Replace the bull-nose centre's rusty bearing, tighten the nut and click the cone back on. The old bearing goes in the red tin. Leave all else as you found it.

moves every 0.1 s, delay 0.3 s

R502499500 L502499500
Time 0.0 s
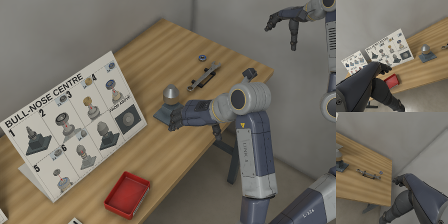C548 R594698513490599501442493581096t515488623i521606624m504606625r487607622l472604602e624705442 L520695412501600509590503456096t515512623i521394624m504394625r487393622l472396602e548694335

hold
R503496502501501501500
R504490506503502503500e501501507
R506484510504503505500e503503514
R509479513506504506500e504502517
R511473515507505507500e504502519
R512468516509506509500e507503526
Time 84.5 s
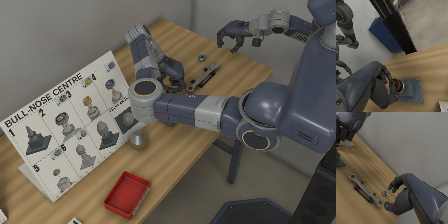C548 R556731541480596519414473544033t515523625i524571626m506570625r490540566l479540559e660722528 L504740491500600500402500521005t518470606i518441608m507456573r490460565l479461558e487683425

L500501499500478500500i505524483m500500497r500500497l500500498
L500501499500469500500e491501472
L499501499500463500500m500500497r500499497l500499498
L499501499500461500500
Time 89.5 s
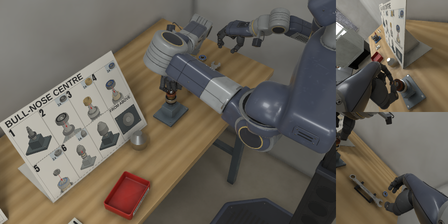C548 R556731541480596519414473544033t515523625i524571626m506570625r490540566l479540559e660722528 L504736490500600500568500574004t519468607i519441609m507455563r490457556l478458550e499658443

L500499498500508500500
L501499497500516500500
L501499495500523500500
L500499494500528500500e495487486
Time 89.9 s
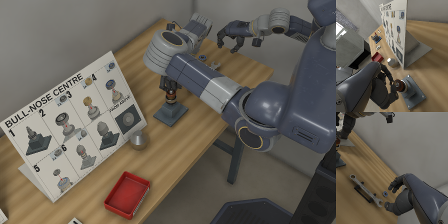C548 R556731541480596519414473544033t515523625i524571626m506570625r490540566l479540559e660722528 L504735490500600500569500573004t519468607i519441609m507455563r490457556l478458550e499657442

L500498494501530500500e495485483
L501498495501530500500e494487481
L501499495500530500500e493491480
L501499494500530500500e487501475
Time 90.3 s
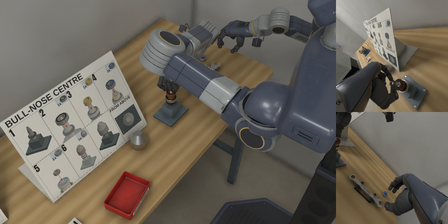C548 R556731541480596519414473544033t515523625i524571626m506570625r490540566l479540559e660722528 L504735488500600500593500537004t519468607i519441609m507455563r490457556l478458550e497651436

L501499494500529500500e486503472
L501499494500529500500e486506470
L501499495501530500500e486508466
L501499495501530500500
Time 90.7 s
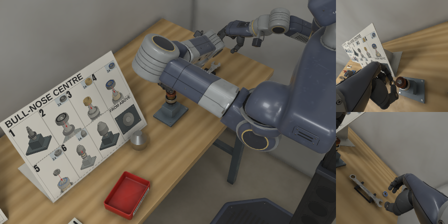C548 R556731541480596519414473544033t515523625i524571626m506570625r490540566l479540559e660722528 L504735486500600500600500491004t519468607i519441609m507455563r490457556l478458550e492650425

L501499495500530500500
L501500495500529500500e492505463
L501500495500529500500e492512462
L501501494500530499500e493518459
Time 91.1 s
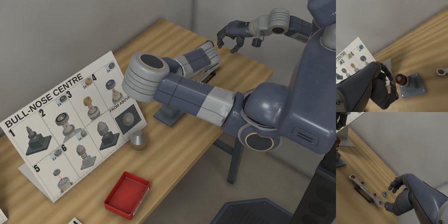C548 R556731541480596519414473544033t515523625i524571626m506570625r490540566l479540559e660722528 L504734484500600500585500448004t519468607i519441609m507455563r490457556l478458550e487652410

L502504490501530499500e496519457
L502510484501530500500e499521456
L504521475500530500500e502524455
L506532467500529500500e506516458
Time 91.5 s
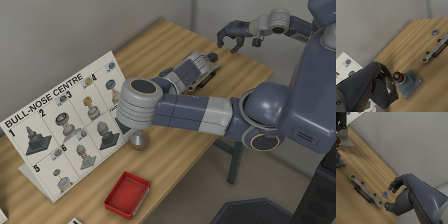C548 R556731541480596519414473544033t515523625i524571626m506570625r490540566l479540559e660722528 L505735483500600499558499419004t519468607i519441609m507455563r490457556l478458550e485656397

L506538464500529500500e508499469
L506538466500528500500e507486487
L504531473500524500500e504488497
L503525479500519500500e501501496
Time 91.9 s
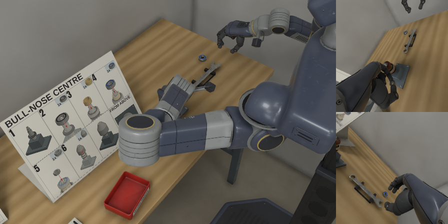C548 R556731541480596519414473544033t515523625i524571626m506570625r490540566l479540559e660722528 L507746471500600499516499401004t519468607i519441609m507455563r490457556l478458550e486664378

L502524484501515500500e500519489
L503525489e500531488
L502523494e500530491
L501517498e500524497
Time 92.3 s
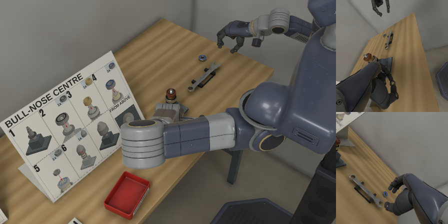C548 R556731541480596519414473544033t515523625i524571626m506570625r490540566l479540559e660722528 L508759460500600499483500401004t519468608i519441609m507455563r490457556l478458550e488662374

L501511500e500516498
Le500507499
hold
hold
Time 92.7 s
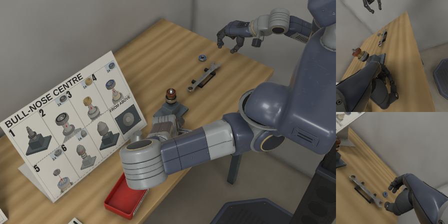C548 R556731541480596519414473544033t515523625i524571626m506570625r490540566l479540559e660722528 L509769458501600500479500402004t519468608i519441609m507455563r490457556l478458550e488674369

L501500499
Lt500478485
Lt500486492i503516490
Lt500497499i500503499
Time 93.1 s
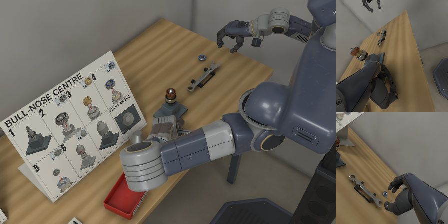C548 R556731541480596519414473544033t515523625i524571626m506570625r490540566l479540559e660722528 L509769458500600500479500402004t519468607i519441609m507455563r490457556l478458550e488675369

Lt500501500i500499500
Lt500503500i500497500
Lt500504500i500496499
Lt500506500i500493499m500500502r500501501l500501501
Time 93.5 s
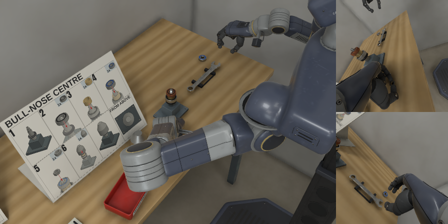C548 R556731541480596519414473544033t515523625i524571626m506570625r490540566l479540559e660722528 L509769458500600500479500402005t519468608i518440609m507455563r490457556l478458550e488675369

Lt499507500i499492499m500501506r500500503l501503503
Lt499504499m500502507r500501504l500501504
Lt499501499m500501507r500502507l500501503
Lm499500506l501500505
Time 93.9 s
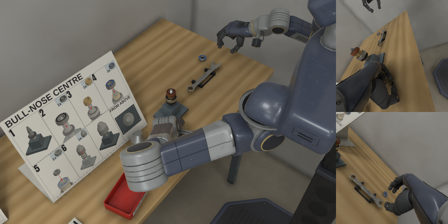C548 R556731541480596519414473544033t515523625i524571626m506570625r490540566l479540559e660722528 L509769458500600500479500402015t518475607i518433608m507456565r490458557l478460552e488675369

L501495500r500501505
L501483500r500500502l501500504
L501473500r500500502l500500502
L500468502
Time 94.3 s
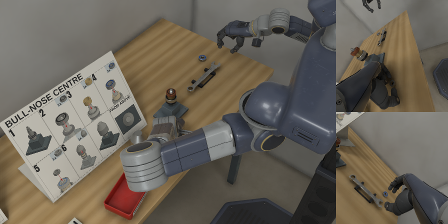C548 R556731541480596519414473544033t515523625i524571626m506570625r490540566l479540559e660722528 L509769458500600500479500402017t517476606i517430608m506457573r490460564l479461557e489675369

L499467508500503502500
L498466518502508505500e498484509
L497465527504511508500e495486514
L495465533505513510500e494491520
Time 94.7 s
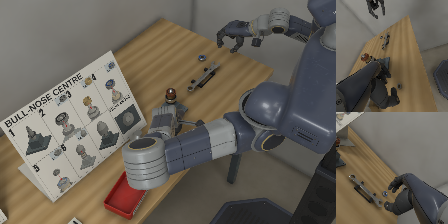C548 R556731541480596519414473544033t515523625i524571626m506570625r490540566l479540559e660722528 L508757459500600500479500402017t517476606i517430608m506457574r490460566l479461559e490669367

L495468538505515510500e492496525
L495473542505516511500
L494480541505516511500
L495491535505514510500
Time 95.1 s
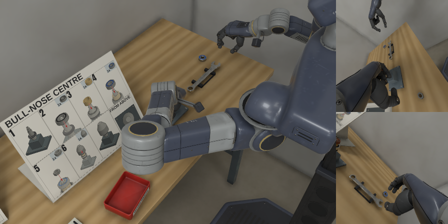C548 R556731541480596519414473544033t515523625i524571626m506570625r490540566l479540559e660723528 L505740474486599508458502409017t517476606i517430608m506457574r490460566l479461559e487663376

L496498525504510507500
L498500511502505504500
L500500502501501501500
hold
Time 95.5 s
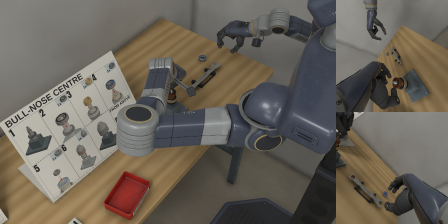C548 R556731541480596519414473544033t515523625i524571626m506570625r490540566l479540559e660723528 L502735490475595518440500420017t517476606i517430608m506457574r490460566l479461559e484667388

L501499498
L501501499t499506500i499494500e500498501
L501507499t498508501i499492500e499502501
L501512499t499506500e499505503
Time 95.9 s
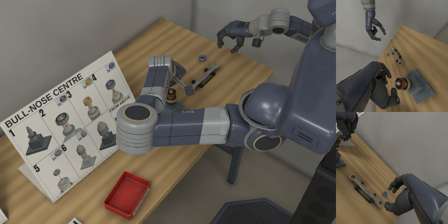C548 R556731541480596519414473544033t515523625i524571626m506570625r490540566l479540559e660723528 L502735491474595519439500420017t517476606i517430608m506457574r490460566l479461559e484667388

L501513499
L500513499
L500513499
L501511499
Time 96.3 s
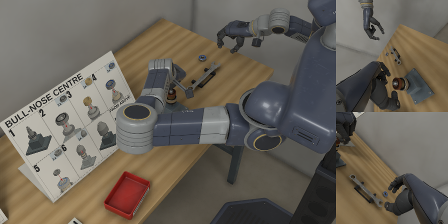C548 R556731541480596519414473544033t515523625i524571626m506570625r490540566l479540559e660722527 L502739491474595519439500420028t516483607i516423608m506457574r490460566l479461559e483668389

L501505499
Lm500500502
hold
Lm501500503
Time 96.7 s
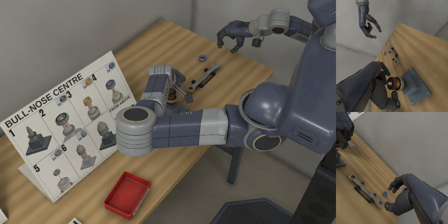C548 R556731541480596519414473544033t515523625i524571626m506570625r490540566l479540559e660722528 L502744491474595520439500420028t516483607i516422608m506457572r490460566l479461559e483671390

Lt500495500i500505500m500500502
hold
Li501505500
Lt501498500i501505500
Lt501498500i501505500
Lt500503500i501505500
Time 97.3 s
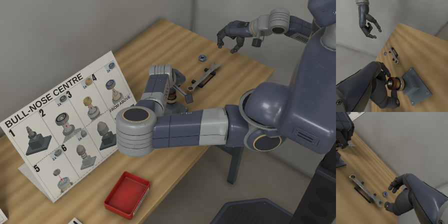C548 R556731541480596519414473544033t515523625i524571626m506570625r490540566l479540559e660722528 L502744491474595520439500420022t516479607i516427608m506457573r490460566l479461559e483671390

Lt500502500i500501500
Lt500497499i500504498m500499500r500500498l500500499
Lt500492498i501508496m501500498r500500497l500500497
Lt501490497i502510495m501500497l501500497
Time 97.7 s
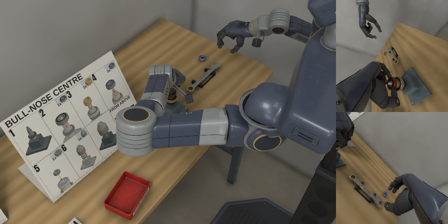C548 R556731541480596519414473544033t515523625i524571626m506570625r490540566l479540559e660722528 L502744491474595520439500420021t517480607i517431608m506457573r490460566l479461559e483671390

Lm500500497r500500497
Lt501489497i502511496m500500497r500500497l501499498
Lt501490497m500500497l500500498
Lm500500497r500500497l500500498
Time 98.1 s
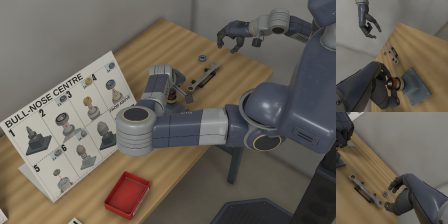C548 R556731541480596519414473544033t515523625i524571626m506570625r490540566l479540559e660722528 L502744491474595520439500420017t517477606i518432607m507457570r490460563l479461556e483671390

Lm500500497l500500498
L501499499m500500497r500499497l500499498
L501493499
L500484498t501492497m500499498r500499498l500499498e501491497
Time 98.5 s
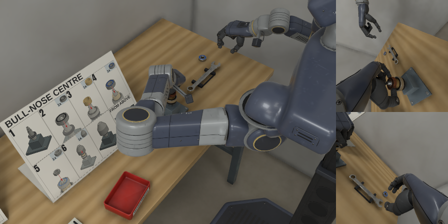C548 R556731541480596519414473544033t515523625i524571626m506570625r490540566l479540559e660722528 L502744491474595520439500420017t517476606i517432607m506457566r490460560l479460554e483671390

L500476497t500495498i501508497e502487495
L498476492t500497498i501506498m500499499r499499498e503489490
L493485479l500499499e505497476
L487494466r499499499e508505463
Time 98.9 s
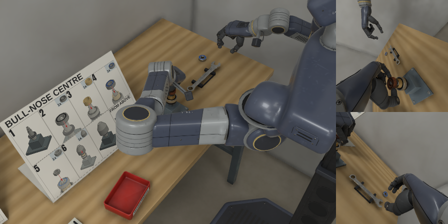C548 R556731541480596519414473544033t515523625i524571626m506570625r490540566l479540559e660722528 L502739491474595519440500420017t517476607i518432608m506456563r490459557l479459552e483669389

L484501457r500498499e512511454
L482505454i500507498e515515454
Re502498499 L482507453r500499500e519517454
L483507454t499496498i501508497e523517456
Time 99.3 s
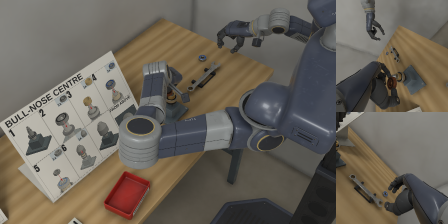C548 R556731541480596519414473544033t515523625i524571626m506570625r490540566l479540559e660723528 L498734480474595520440500420018t518476607i518432608m506455563r490458556l478458551e486667378

L483506454t499497499i501507498e525515462
L482505455t499496498i501508497e526512466
L482507454t500494498i502509497e527510469
L482507454t500493497i502510496e527510473
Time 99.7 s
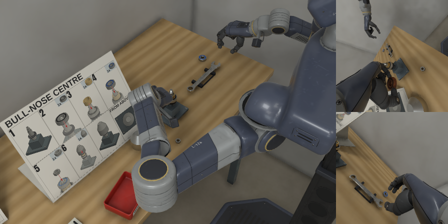C548 R556731541480596519414473544033t515523625i524571626m506570625r490540566l479540559e660722528 L490737460474595520439500420018t517476607i517432608m506455563r490457556l478458551e495674358

L483506454t500494497i502509496e527509476
L483506454t500495498e525510481
L483508454t500494498e523509484
L482509455t500493497i501510496e520506487
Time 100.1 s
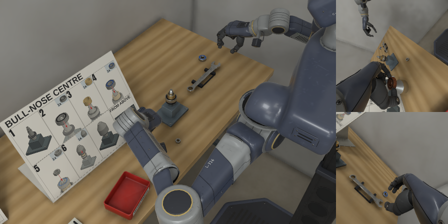C548 R556731541480596519414473544033t515523625i524571626m506570625r490540566l479540559e660722528 L482740439474595520439501420017t517476607i518432608m506455563r490457556l478458551e507680343

L483511456t500492497i502511496e517506490
L484514457e514508493
L485517460t499493497i501510496e510509496
L488519467t500493497e507510498
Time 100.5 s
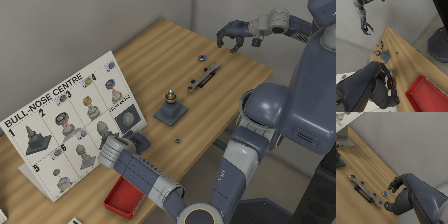C548 R556731541480596519414473544033t515523625i524571626m506570625r490540566l479540559e660722528 L473744416474594520439500420017t517476607i517432608m506455563r490457556l478458551e520684334

L493519479t500492496i501511495e503509500
L496515490t500492497e500506501
Lt500493497i502510496
L501501499t499497498i501506497
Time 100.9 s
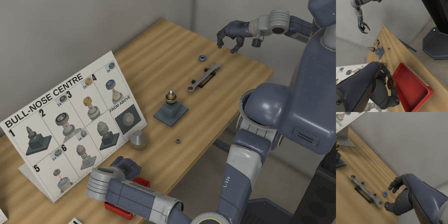C548 R556731541480596519414473544033t515523625i524571626m506570625r490540566l479540559e660722528 L468752403474595520439501420017t517476607i517432608m506455563r490457556l478458551e524688333

Li501506498
hold
hold
hold
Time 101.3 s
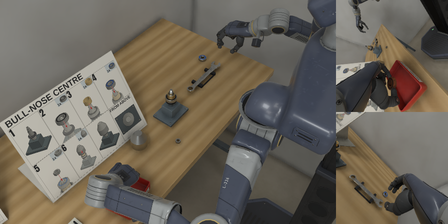C548 R556731541480596519414473544033t515523625i524571626m506570625r490540566l479540559e660722528 L467755401474595520439500420017t517476607i517432608m506455563r490457556l478458551e524690333

L501498501
hold
hold
hold
L501510501
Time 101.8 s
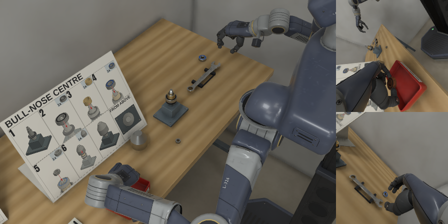C548 R556731541480596519414473544033t515523625i524571626m506570625r490540566l479540559e660722528 L467755401474595520439500420017t517476607i517432608m506455563r490457556l478458551e524690333

L501521501
L501525500
L502523500e498511504
L502518500e498507503
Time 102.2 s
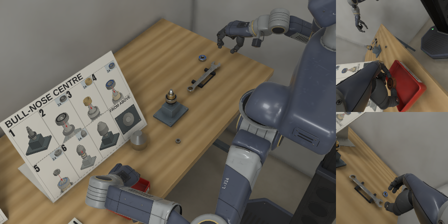C548 R556731541480596519414473544033t515523625i524571626m506570625r490540566l479540559e660722528 L467758402474595520440500420017t517476607i517432608m506455563r490457556l478458551e524691333

L501512500e499505502
L501506500
hold
hold
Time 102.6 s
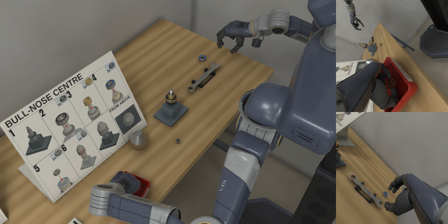C548 R556731541480596519414473544033t515523625i524571626m506570625r490540566l479540559e660722528 L467767402474595520440500420017t517476607i517432608m506455563r490457556l478458551e523696335

R500491502500498500500 Lt500499499i500503499
R498484505501495500500 Lt500501500i500501500
R493496510504485498500 Lt500502500i500499500
R488512516506475496500 L501498500t500503500i500497500
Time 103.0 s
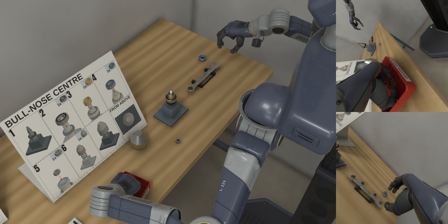C548 R556729541479596519414473543033t515523625i524571626m506570625r490540566l479540559e660721529 L467768402474595520439500420018t517476607i517431608m506455563r490457556l478458551e523697335

R486521521507471495500 L501489500t499504500i499496500
R486523522507471495500 L501478500t498504500i499495500m500501503r500501502l500501501
R486524522507471496500 L502472503t498504500m500501506r500504504l501503503
R485524522508470497500 L502471507500499500500t500502500r500501505l500501504e500484496
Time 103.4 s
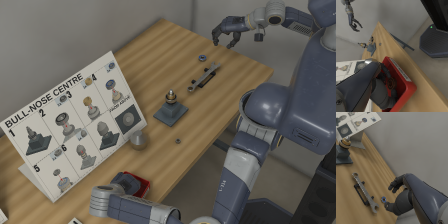C548 R551732547479596519403477511033t515523625i524571626m506570625r490540566l479540559e661713535 L467766402474595520439500420022t517479607i517429608m506455563r490457556l478458551e523696335

R485523523508470496500 L504471516501495499500t501500500m500500506r500501503l500501503e498482497
R485523522508470495500 L505470526501491498500t501499500m500500506r500499505l501501506
R485523521508470495500 L507470533501488498500
R486523520507471496500 L508470537502487498500
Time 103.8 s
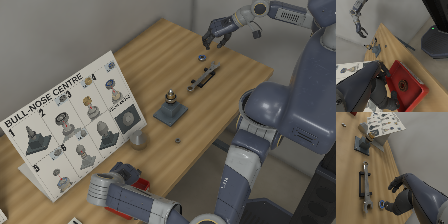C548 R544743557477595520407485465033t515523625i524571626m506570625r490540566l479540559e653707543 L468754406474595519442501418027t516483607i516425608m506456569r490459560l478460554e523689333

R489520517506474497500 L508470537502488498500r500500502e489480504
R492517513506478497500 L508471537501488498500
R495517508504487498500 L508471537501488498500r500501501
R497518505 L507472535502488498500r500501501e484474511
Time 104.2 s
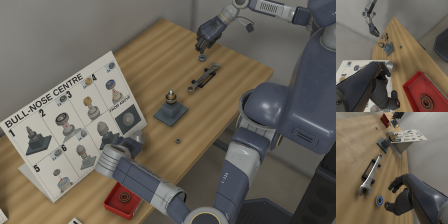C548 R537752565475595519427495432033t515523625i524571626m506570625r490540566l479540559e641707548 L470742419474595516456503410026t516482607i516425608m506457574r490459564l479461559e521685334

R499512502 L507477528502490499500e487474511
R501504501501500500500 L506483520502493499500
L503490510
R501499499
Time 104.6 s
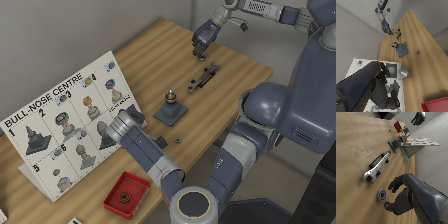C548 R535760569474595519439499421033t515523625i524571626m506570625r490540566l479540559e631708550 L473729436474596512475506403026t516482607i516425608m506456574r490460566l479461559e513670339

L500500499
hold
hold
hold
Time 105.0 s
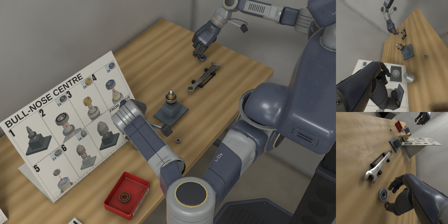C548 R535760569474595520439500420033t515523625i524571626m506570625r490540566l479540559e631708550 L474727439475596513478507403026t516482607i516425608m506456574r490460566l479461559e512668340

R501499500
hold
R501499500
L501500499
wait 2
Ri500502500 L501499499
Rt499492501i498510502m499491494
Rt499480501i496523501m499478478
Rt500471499i495528499m500474459
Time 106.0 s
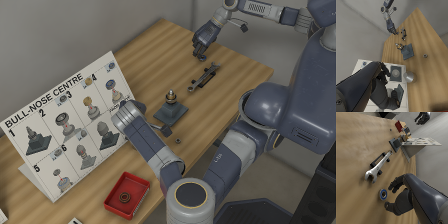C548 R535760569474595520439500421033t515523625i524571626m506570625r490540566l479540559e631708550 L473727439475596513477507403026t516482607i516425608m506456574r490460566l479461559e512668340

Rt500473497i494524496m501484461
Rt501483497i495513497m501495476
Rm501499491
Rm500500495
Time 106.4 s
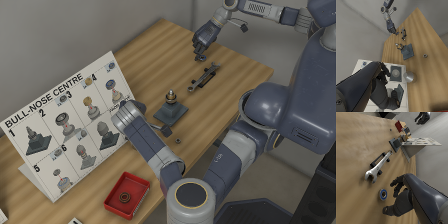C548 R535760569474595520439500421051t514504626i521593627m505548602r490540566l479540559e631708550 L473727439475596513477507403026t516482607i516425608m506456574r490460566l479461559e512668339

Ri499500500m500501496
Rt500509501i499493501
Rt499516501i499488501
Rt500515499i500487500
